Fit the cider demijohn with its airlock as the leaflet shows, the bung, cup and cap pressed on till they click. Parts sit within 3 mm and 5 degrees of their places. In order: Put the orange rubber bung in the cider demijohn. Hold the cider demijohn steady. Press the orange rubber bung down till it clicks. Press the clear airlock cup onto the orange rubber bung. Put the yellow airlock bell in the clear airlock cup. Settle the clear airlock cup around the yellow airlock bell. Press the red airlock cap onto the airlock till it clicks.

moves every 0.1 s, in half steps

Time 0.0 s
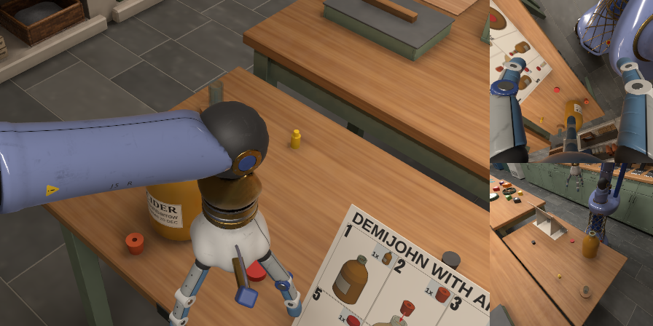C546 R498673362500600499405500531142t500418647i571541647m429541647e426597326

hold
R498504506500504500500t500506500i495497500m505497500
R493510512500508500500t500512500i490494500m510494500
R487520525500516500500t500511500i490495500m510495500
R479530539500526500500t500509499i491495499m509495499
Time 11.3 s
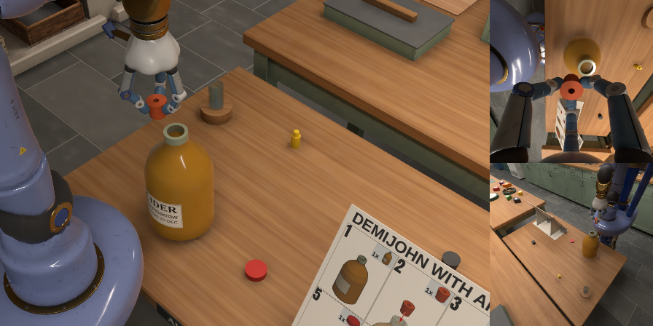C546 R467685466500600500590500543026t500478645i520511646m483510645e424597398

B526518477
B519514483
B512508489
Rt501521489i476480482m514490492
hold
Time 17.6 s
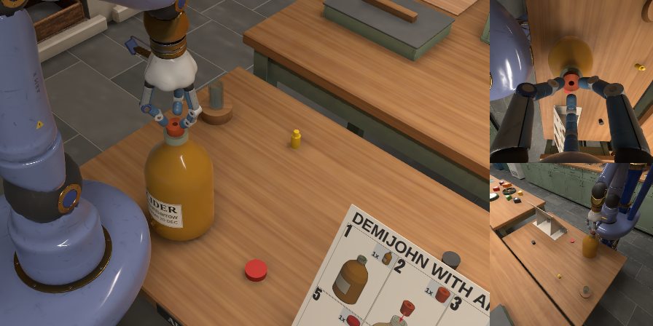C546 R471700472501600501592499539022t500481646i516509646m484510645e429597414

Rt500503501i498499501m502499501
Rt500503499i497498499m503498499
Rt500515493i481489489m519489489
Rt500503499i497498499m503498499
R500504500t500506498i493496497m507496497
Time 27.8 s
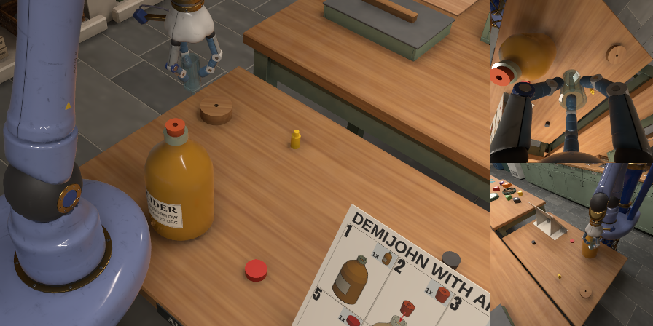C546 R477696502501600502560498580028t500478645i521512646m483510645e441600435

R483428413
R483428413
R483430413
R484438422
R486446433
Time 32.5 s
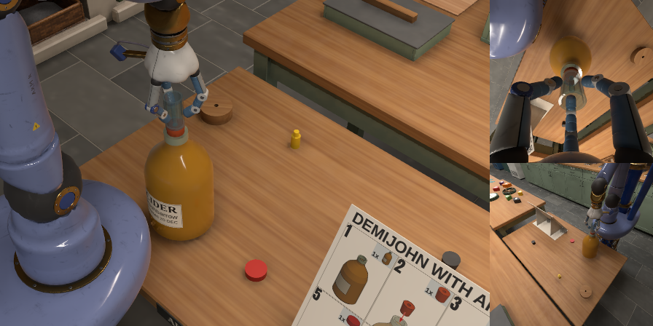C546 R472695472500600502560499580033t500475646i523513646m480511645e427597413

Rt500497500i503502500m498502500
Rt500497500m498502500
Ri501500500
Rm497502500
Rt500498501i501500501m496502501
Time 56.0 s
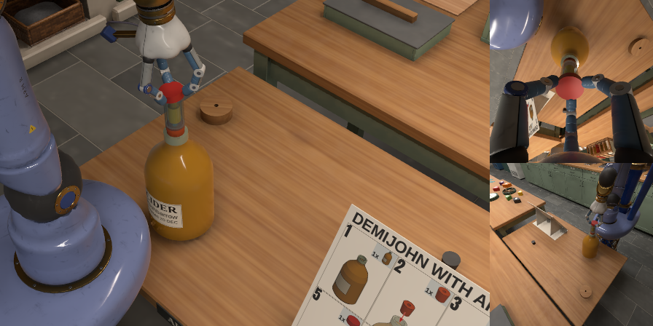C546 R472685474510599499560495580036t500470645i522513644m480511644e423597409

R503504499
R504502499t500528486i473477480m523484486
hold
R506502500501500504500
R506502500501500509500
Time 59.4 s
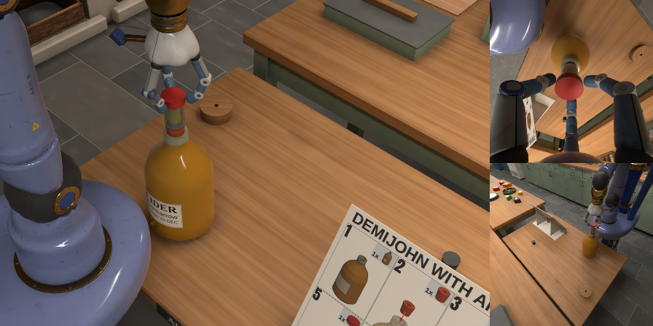C546 R472688473501600499560501580045t500464645i526516644m477514645e427597412

Ri505502502m492504502
Ri505502502
Rm496502501
Rt500499500
Ri501501500m498501500
Ri501501500
R500492500
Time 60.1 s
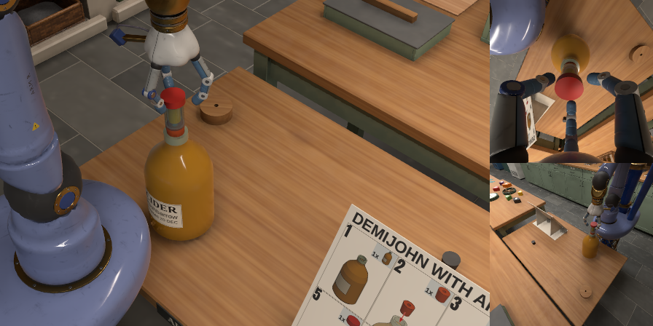C546 R472688473501600499560500580057t500463646i531518646m468518646e427597412

R500482500t500497500i503502500m497502500
R499468497t500494500i506503500m495503500
R496458494
R485452482502500501500
R477450468
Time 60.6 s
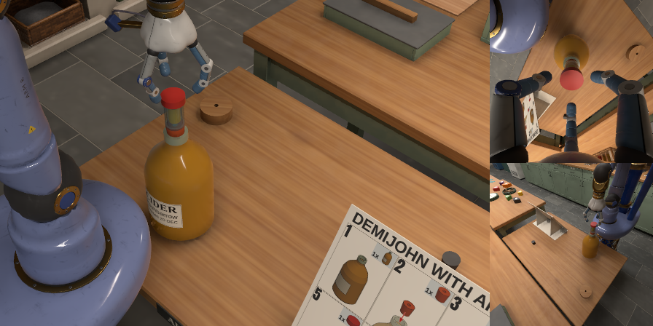C546 R471679472501600500560500580068t500457646i537521646m464521646e423597408

R473452463
R476458468e477508458
R483470477
R490482486
R496492494
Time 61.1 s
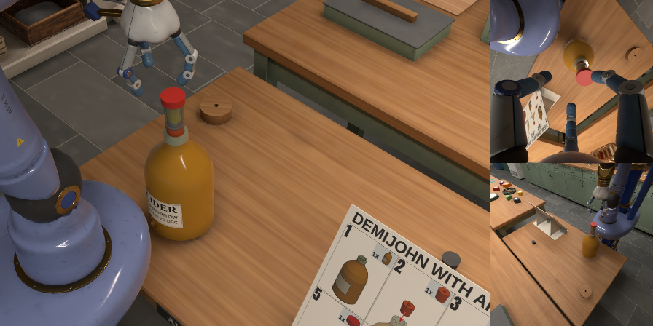C546 R466670465501600500560499580069t500457646i537521646m463521646e417599399

R499498497500500500500
hold
hold
hold
hold
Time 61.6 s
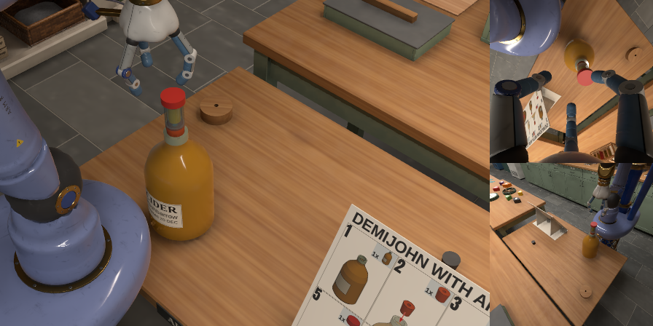C546 R466670464501600500560499580069t500457646i537521646m463521646e417599398

hold
hold
hold
hold
hold
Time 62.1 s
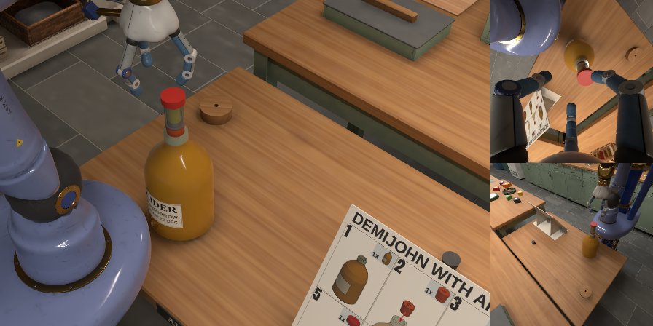C546 R466670464501600500560499580069t500457646i537521646m463521646e417599398

done
